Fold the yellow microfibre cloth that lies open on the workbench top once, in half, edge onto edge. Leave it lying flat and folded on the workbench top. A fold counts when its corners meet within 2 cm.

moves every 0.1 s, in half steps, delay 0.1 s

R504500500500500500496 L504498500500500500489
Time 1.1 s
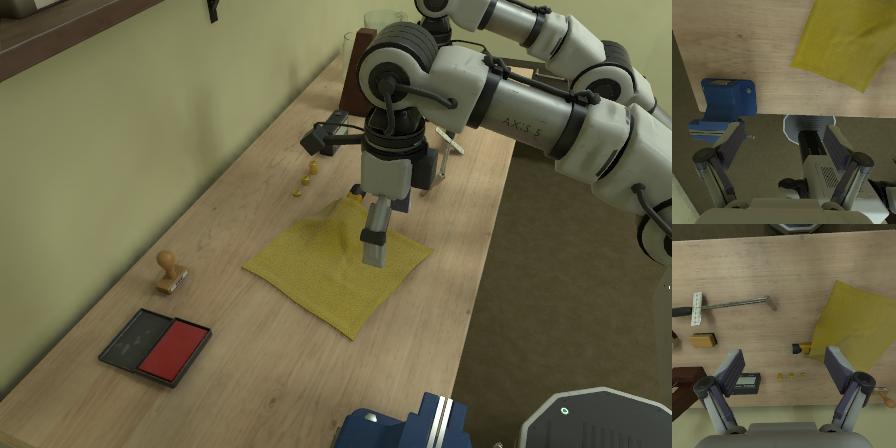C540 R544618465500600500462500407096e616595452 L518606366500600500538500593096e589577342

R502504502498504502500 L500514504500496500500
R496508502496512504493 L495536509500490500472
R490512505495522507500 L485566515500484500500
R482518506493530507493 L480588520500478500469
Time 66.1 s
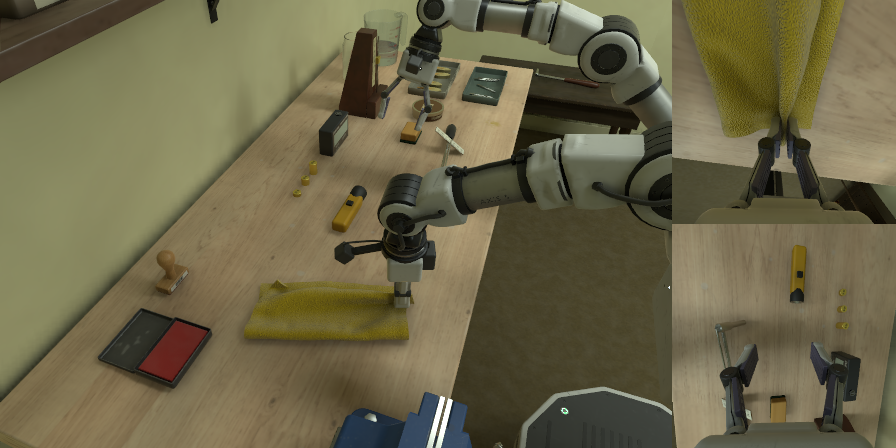C540 R536632485471593475407479530067e625590469 L529664392505599511506489599006e594579358

L494478501500500500540
L496486500500500500540
L500494500500500500540
L502498500500500500540
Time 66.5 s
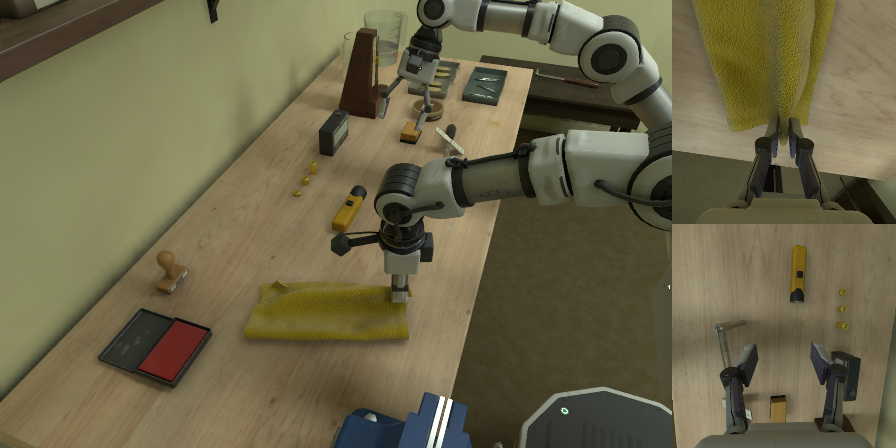C540 R536632485471592475407479530067e625590469 L528660393504599511506489599012e594579357

L502498500500500500523
hold
hold
hold
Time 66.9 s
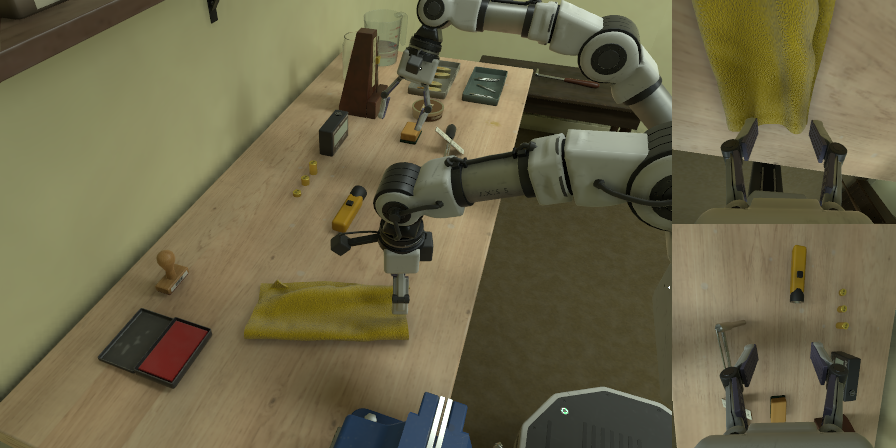C540 R536632485471593475407479530067e625590469 L528660393505599511506489599066e594579357

L484486504499500506493
L467474507497500512481
L439462514496500518500
L421462518496500522490
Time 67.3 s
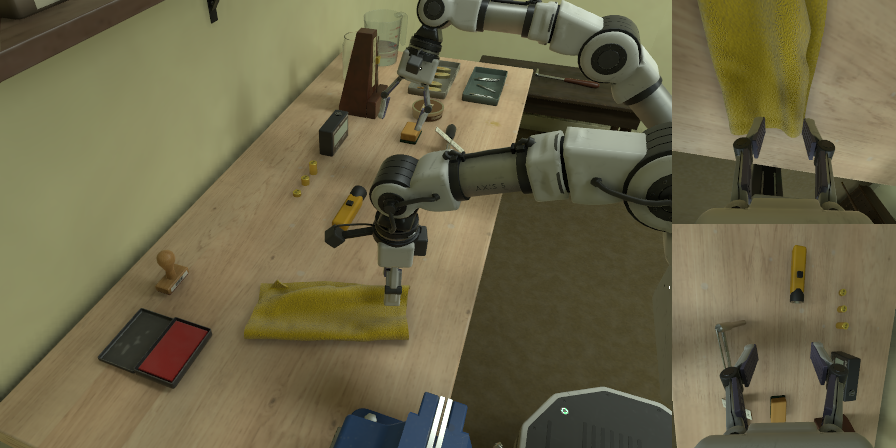C540 R536632485471593475407479530067e625590469 L525657393501599510506490599048e593579358

L406474521495498527500
L398490522495498529492
L396502522495500531500
L394508522495500531496
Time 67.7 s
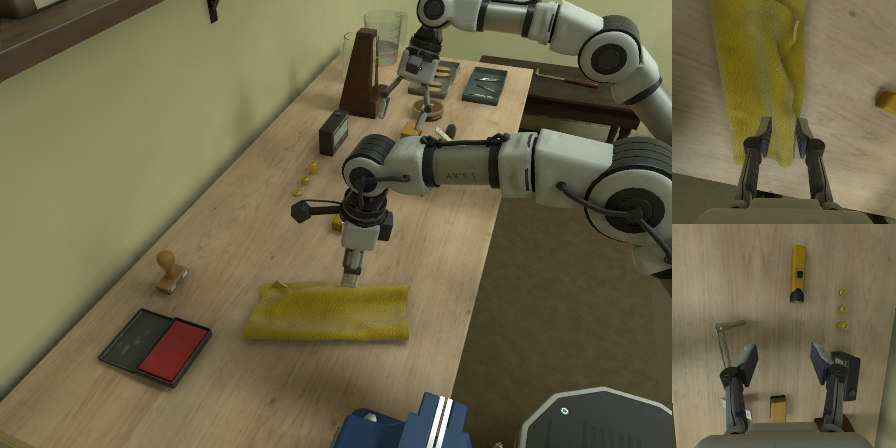C540 R536632485471592475407479530067e625590469 L505652398484599506507495600031e586586361

L397514520495500529500
L401518520497500526500
L419520516498500522500
L443516510500500516500
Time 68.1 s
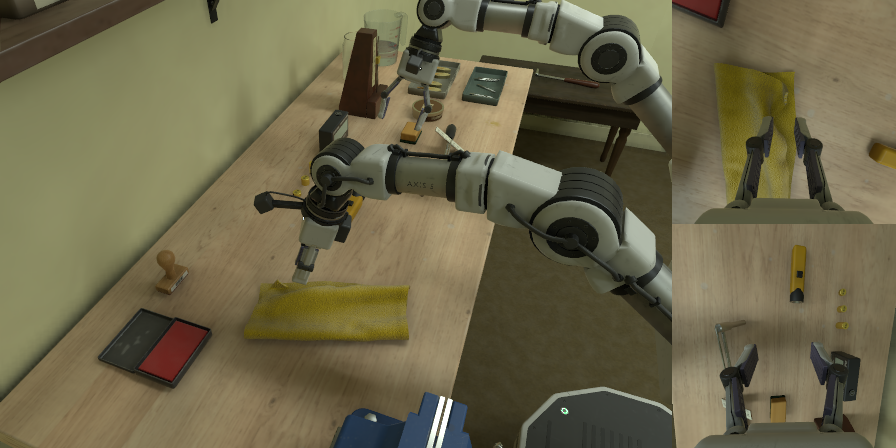C540 R536632485471592475407479530067e625590469 L487655401469595503507499600028e575598365

L470508505499500510500
L490502501
hold
hold
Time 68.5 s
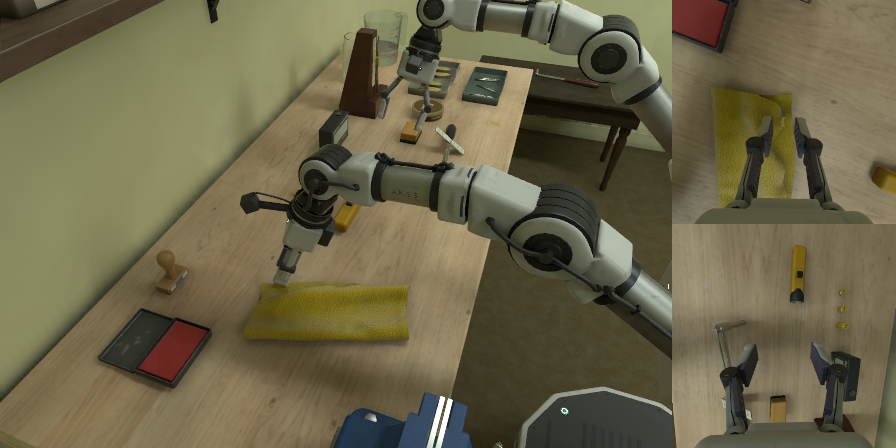C540 R536632485471593475407479530067e625590469 L479657403463593502507501600028e571605366

hold
L496516498
L490532499
L488540499
L490530499
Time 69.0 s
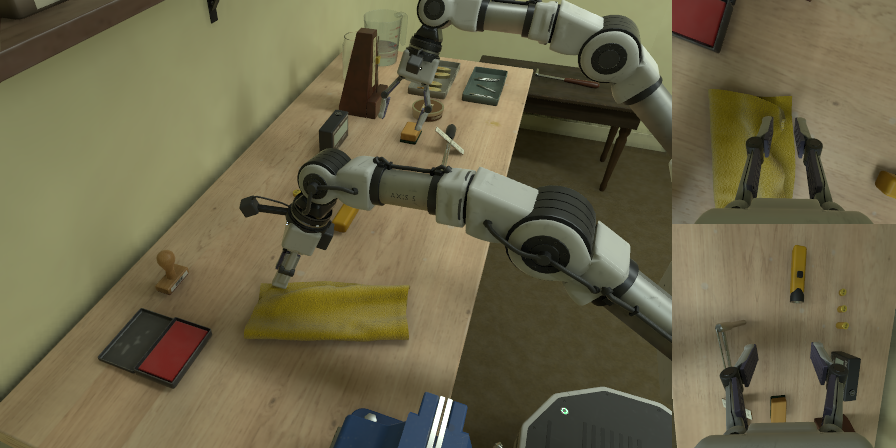C540 R536632485471592475407479530067e625590469 L478660403462593502507501600028e570607366

L498516498
hold
L504498500
L502498500500500500473
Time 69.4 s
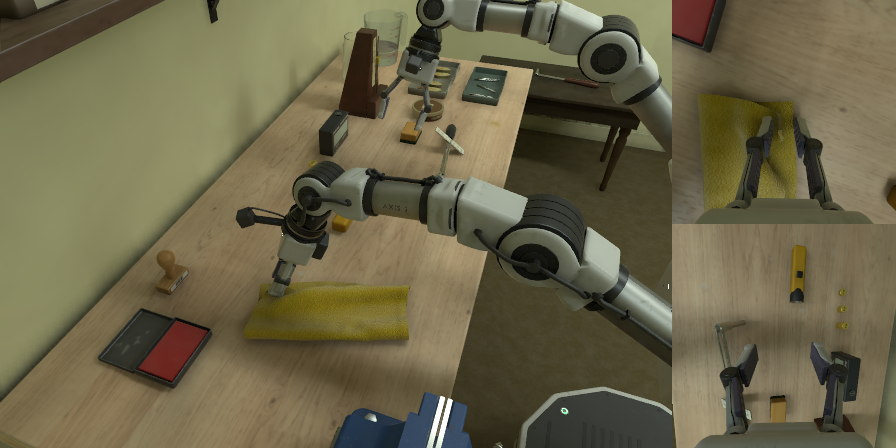C540 R536632485471593475407479530067e625590469 L476664403462593502507501600028e568609367

hold
hold
hold
hold
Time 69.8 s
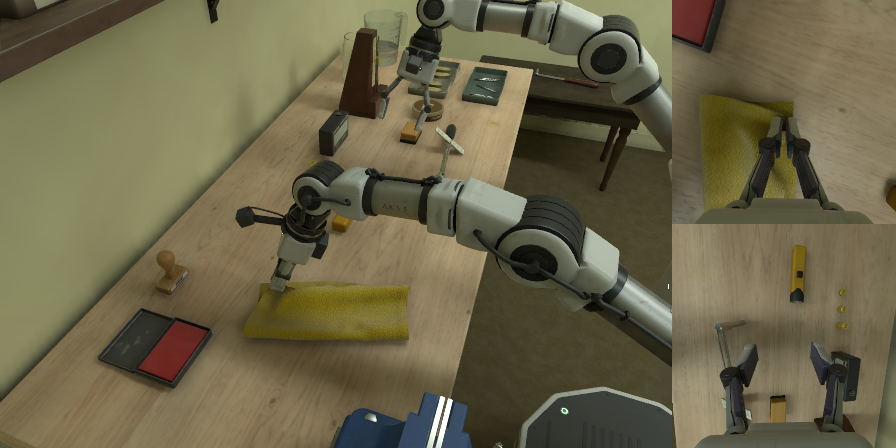C540 R536632485471593475407479530067e625590469 L476664403463593502507501600003e568610367

L502492500502494502500
L498484500506488501500
L494472501510480503500
L492466499514472503500
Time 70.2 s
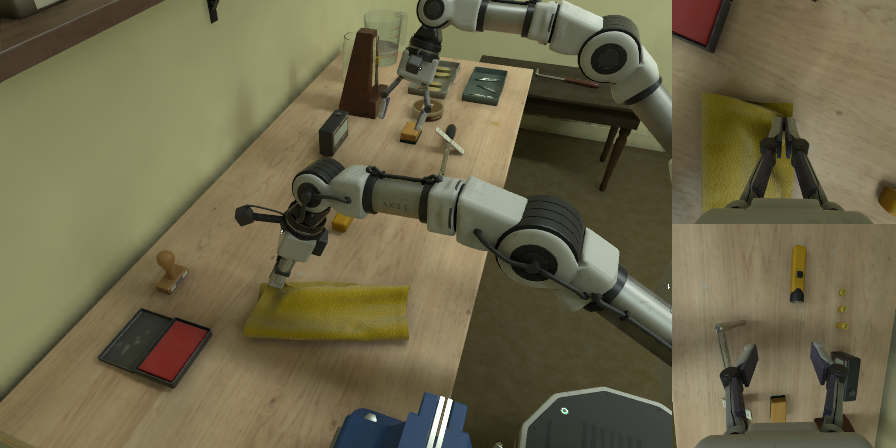C540 R536632485471593475407479530067e625590469 L476662403462592502502498600003e568610367

L488464499517468504500
L488468499517468504500
L494480499510480503500
L500490498
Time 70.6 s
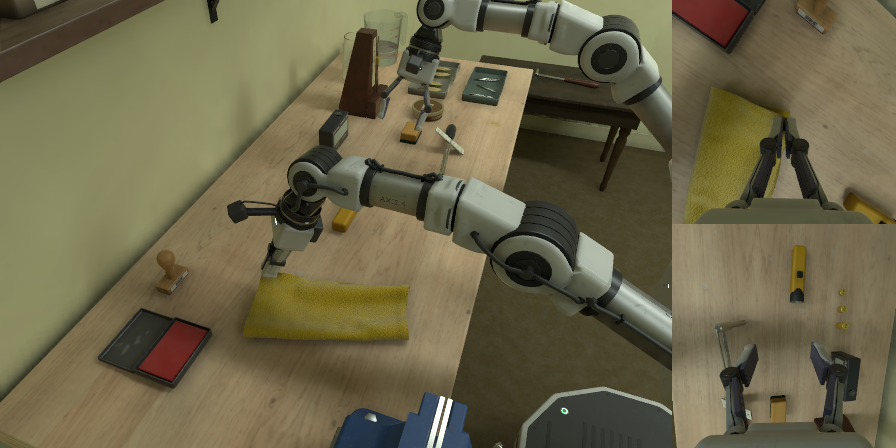C540 R536632485471593475407479530067e625590469 L473656404459591504482488598003e567612367

hold
hold
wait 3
L506500495
hold
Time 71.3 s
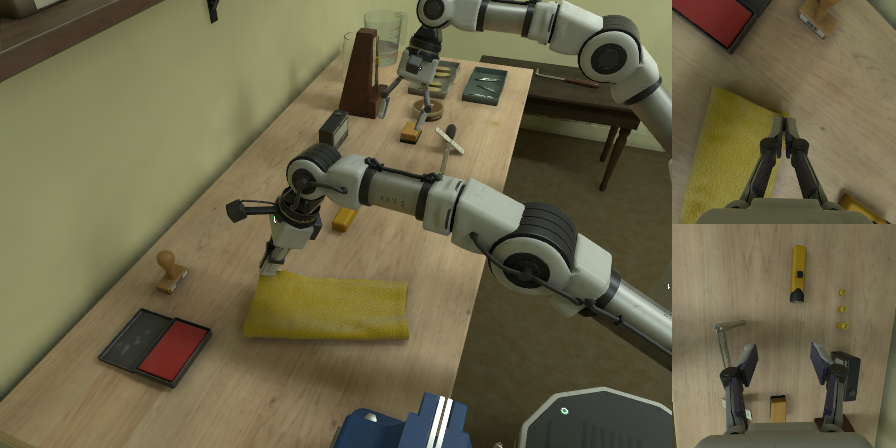C540 R536632485471593475407479530067e625590469 L473656404459591504481487597003e566613367

hold
hold
L504506498502494502500
L502512498502486502500
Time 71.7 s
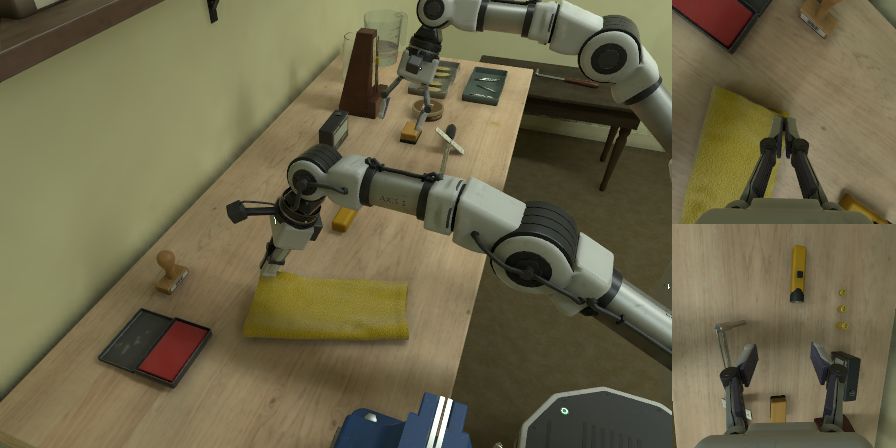C540 R536632485471593475407479530067e625590469 L473656403459591504481487597003e566612366

L502518498502480502500
L500522498502478502500
L500522498504478504500
L502520496504478504500
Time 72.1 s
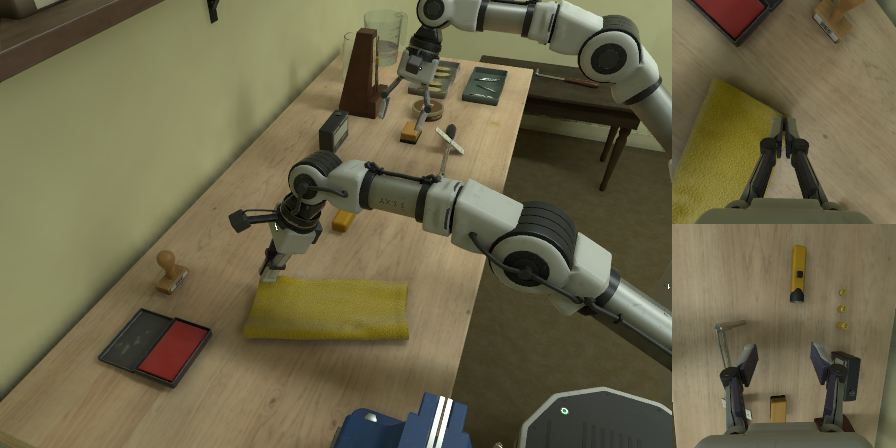C540 R536632485471593475407479530067e625590469 L472659403458591500470486594003e566613367

L502514496502480504500
L502512496502484504500
L502508498
L504506498500496500517
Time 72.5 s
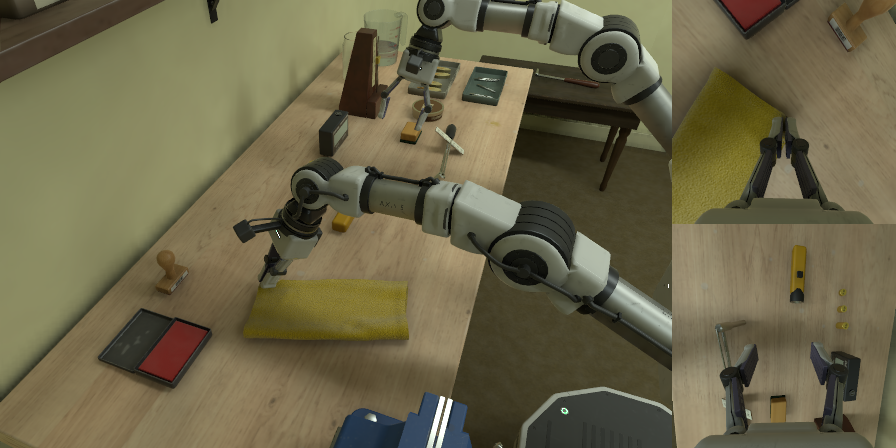C540 R536632485471593475407479530067e625590469 L472663403455589496458483589003e567614369

L504502500
L500498502500500500515
L495492507504502502500
L489490511508502503500
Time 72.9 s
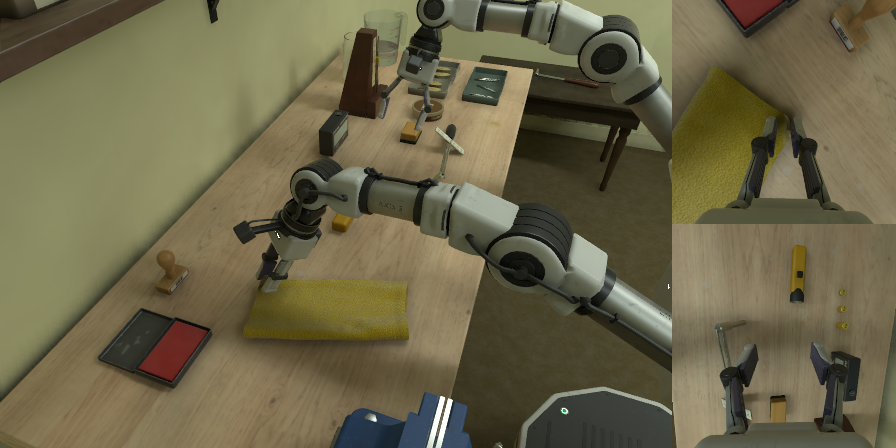C540 R536632485471593475407479530067e625590469 L472663403456590496457483589018e566615369

L485494514513502505500
L485498514513502505500
L489500513511502505500
L491504511508502503500
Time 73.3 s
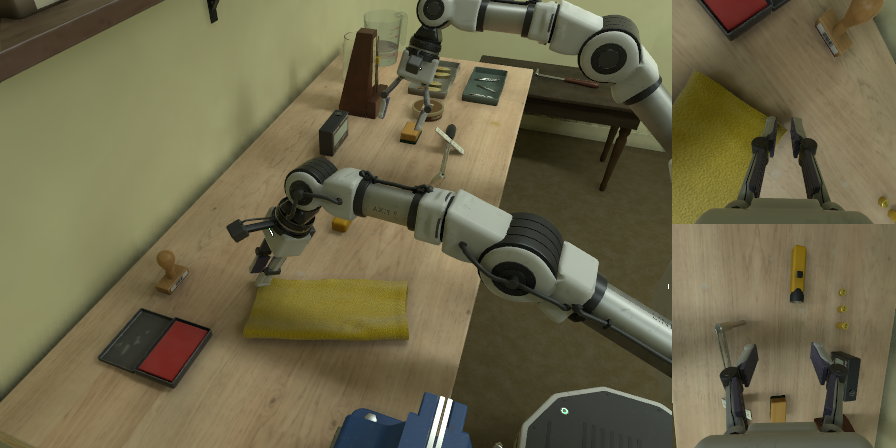C540 R536632485471593475407479530067e625590469 L468662406454588503459475588018e564619369

L495506507506502503500
L500510502
L504508498
hold
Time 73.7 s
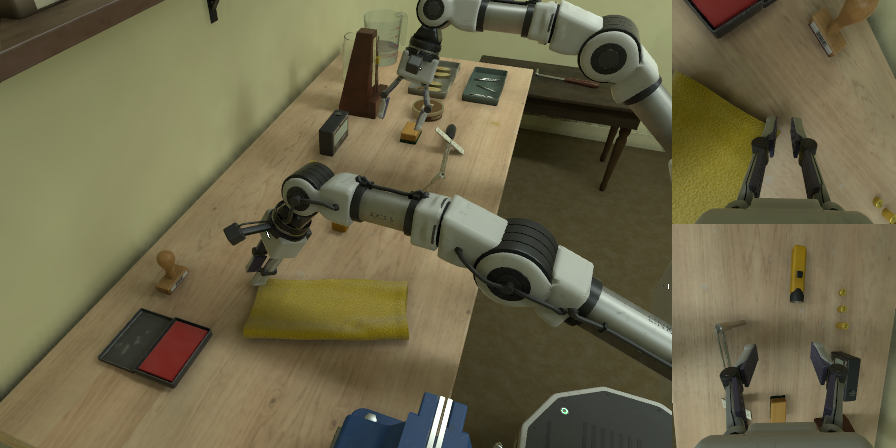C540 R536632485471593475407479530067e625590469 L466664408452588506460472587018e563621369

hold
hold
L510476495500500502504
L519448492500502502518
L536420482500506500500
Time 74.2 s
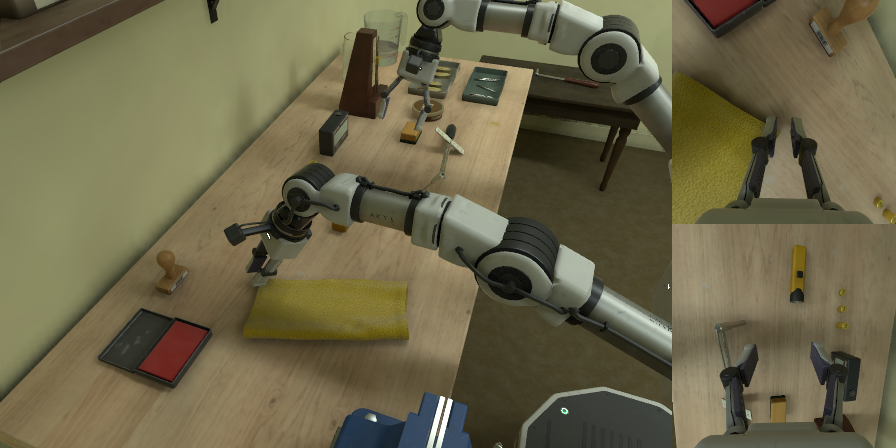C540 R536632485471593475407479530067e625590469 L467663408452587506460472587021e564620368

L555412470499510494515
L568412459497512488500
L574418455494514484511
L578428450492516481500
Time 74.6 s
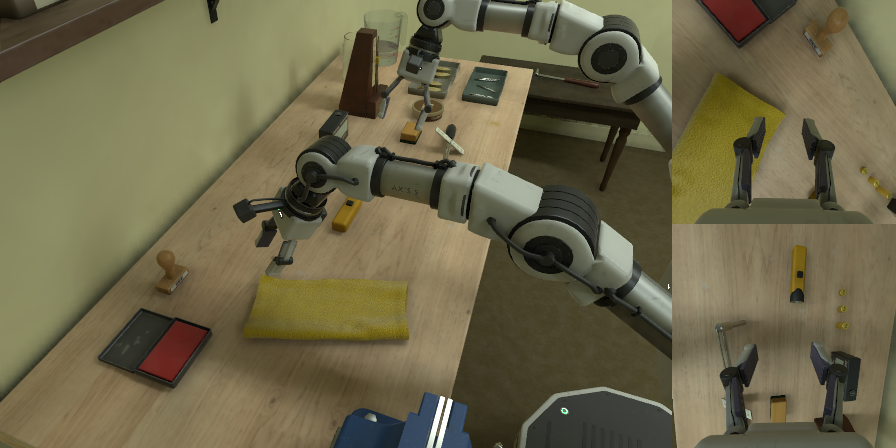C540 R536632485471593475407479530067e625590469 L475648403454589509465473590048e572603364

L577436448492514479504
L568450455494512478500
L553464465494508482500
L530482481497506488500
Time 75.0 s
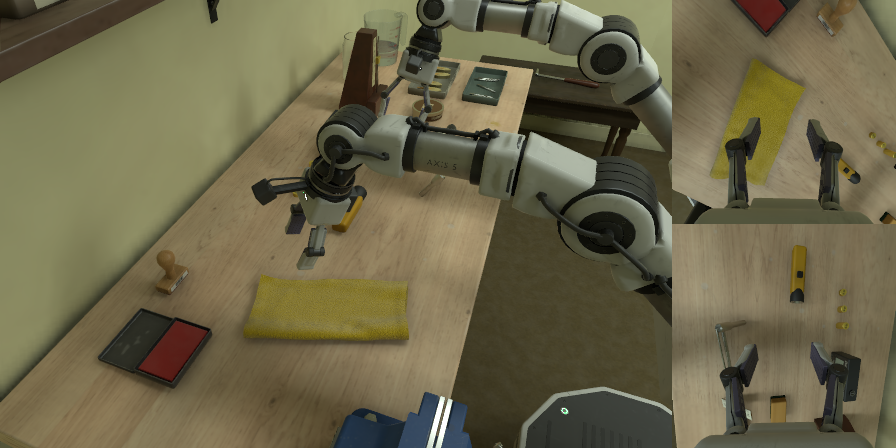C540 R536632485471593475407479530067e625590469 L488636395465593508470480593060e580589358

hold
L504498498
hold
hold
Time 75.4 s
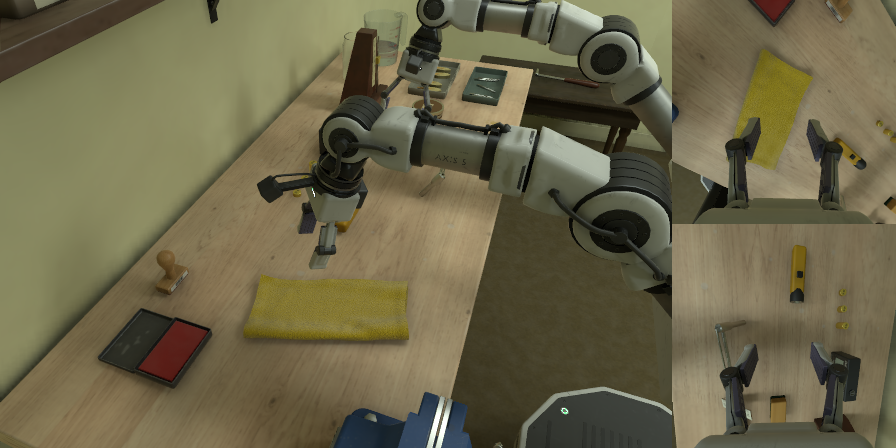C540 R536632485471593475407479530067e625590469 L493633392471595508472484595060e581588356

hold
hold
L500498500
hold
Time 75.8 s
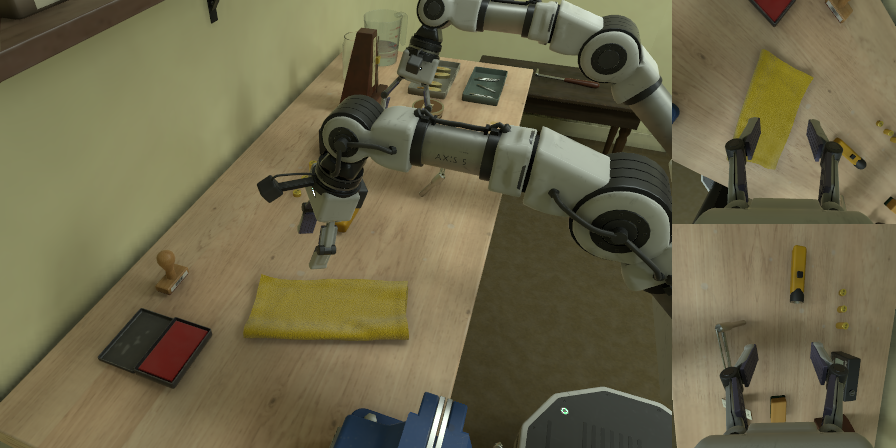C540 R536632485471593475407479530067e625590469 L493633392471595508472484595060e581588356

hold
hold
L494506505504494502492
L483514514508488503479
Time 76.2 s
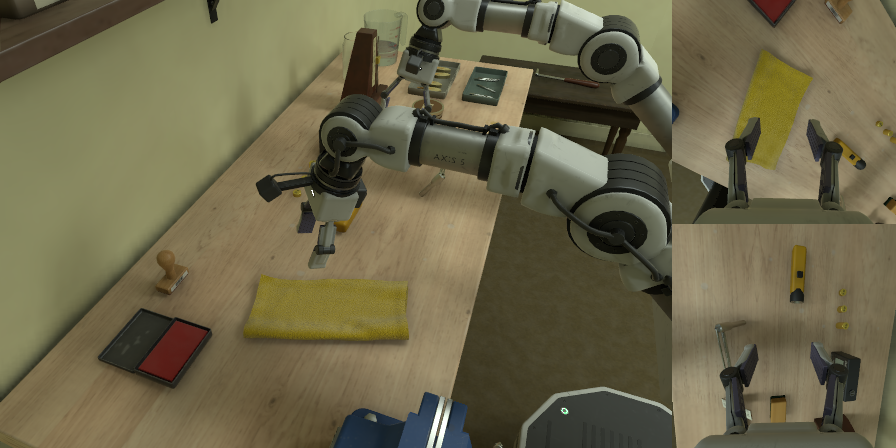C540 R536632485471593475407479530067e625590469 L492633392471595508472484595060e581588356

L470528523515482507500
L463536530519476508485
L459540530523472508500
L459540532525472506488
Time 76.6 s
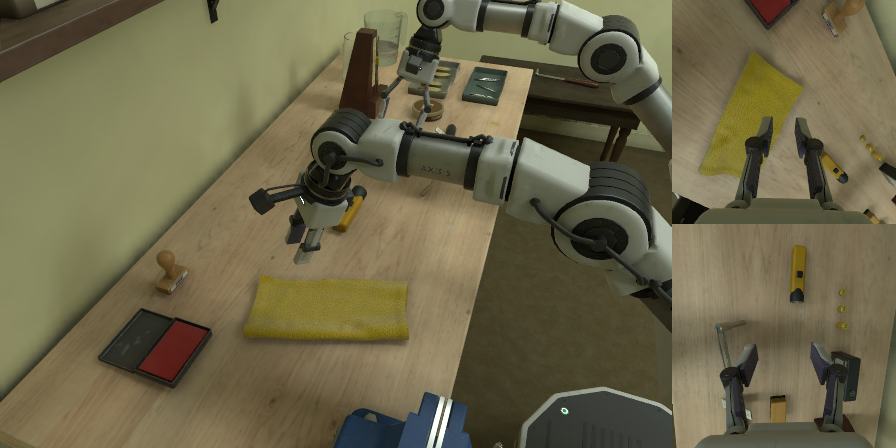C540 R536632485471593475407479530067e625590469 L486638397466593513460474588027e578592358

L461542530524472504500
L463544530524470502491
L465544528524470500500
L465544528524470498497
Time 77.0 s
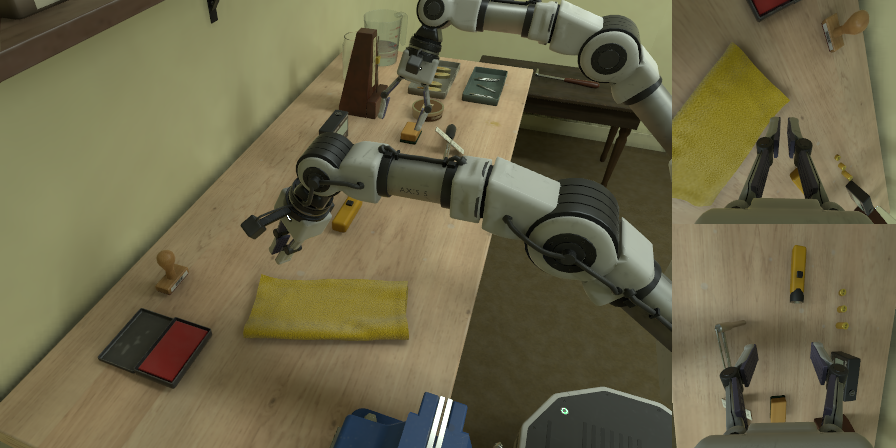C540 R536632485471593475407479530067e625590469 L479646402462591519447462576009e572599360

L468544525522470496500
L470544523522472494495
L478536518518478494500
L485526512512484497500
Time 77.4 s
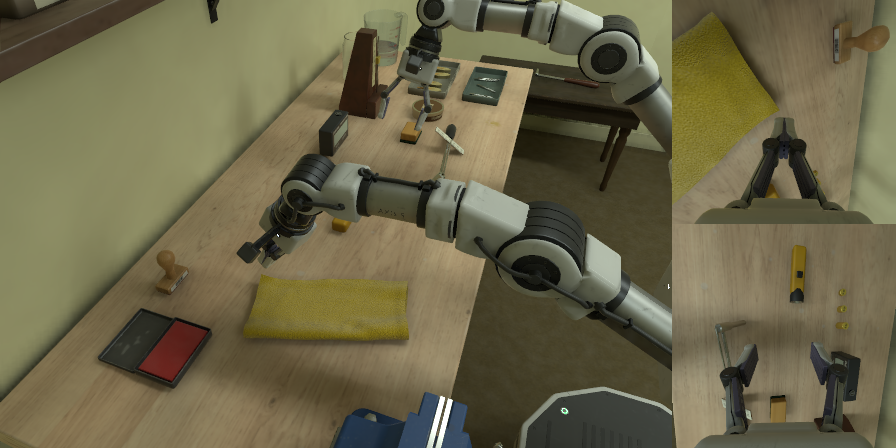C540 R536632485471593475407479530067e625590469 L471656408461588525431454555000e566609362

L495512507506490499500
hold
hold
hold
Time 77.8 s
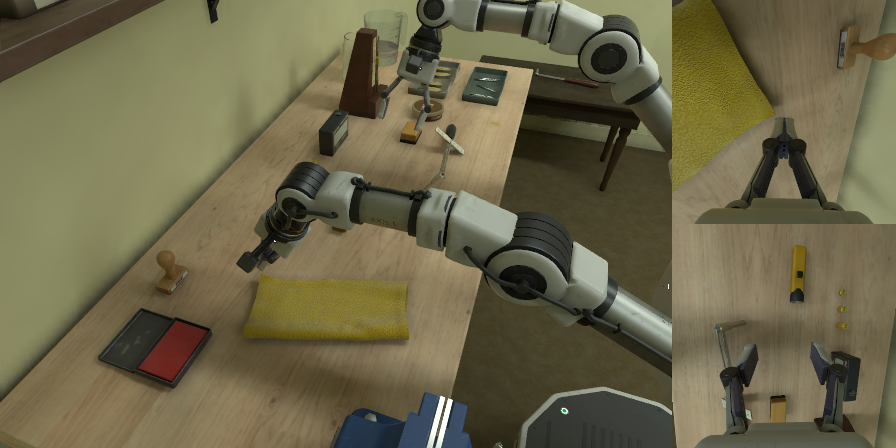C540 R536632485471592475407479530067e625590469 L470658409460588526427452549000e564614363

hold
L504512498
L502522500
L500528502
L500526502
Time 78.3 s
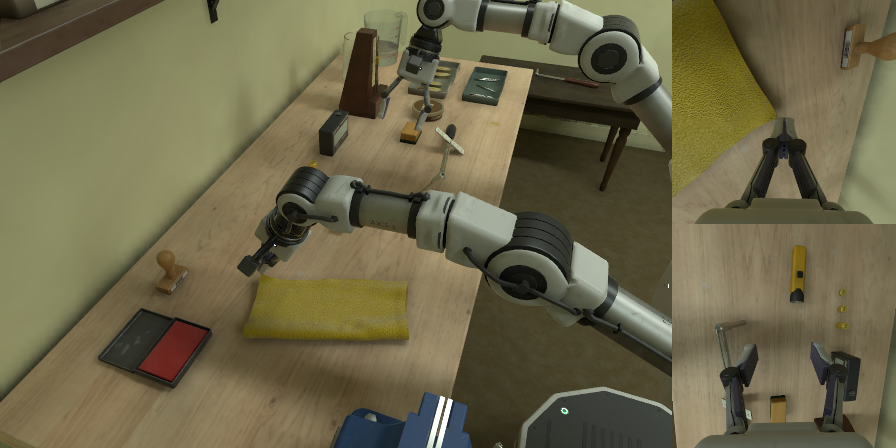C540 R536632485471593475407479530067e625590469 L469661410460588526427452549000e564614363

L500520502
L500514500
L500510500
L502508498
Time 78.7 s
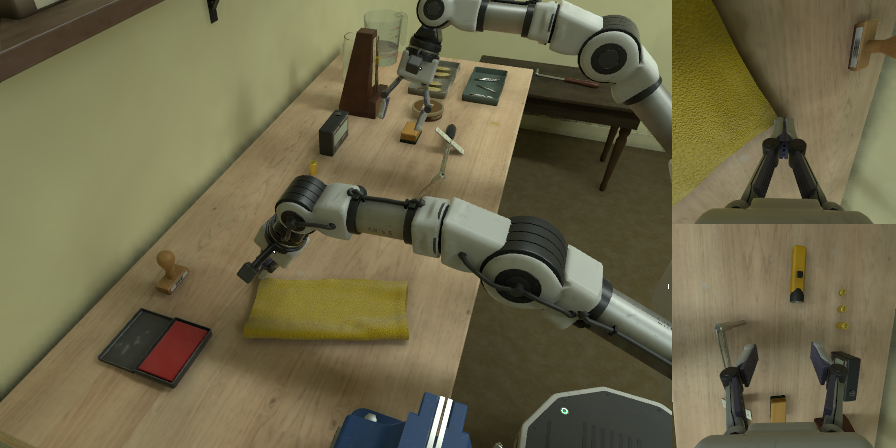C540 R536632485471593475407479530067e625590469 L469665410460588526427452549000e563616364

L504504498
hold
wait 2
L504500500
L504502500
